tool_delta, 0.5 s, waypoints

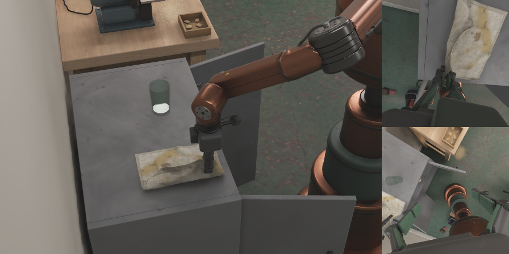R 166 851 1800, 0 100 0, 53 0 85, 138. L 19 1206 1178, -2 99 12, -13 -12 98, 5. Camera 2177, -2 67 75, 100 3 0

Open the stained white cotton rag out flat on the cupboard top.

R500500500 L500502500499500499495
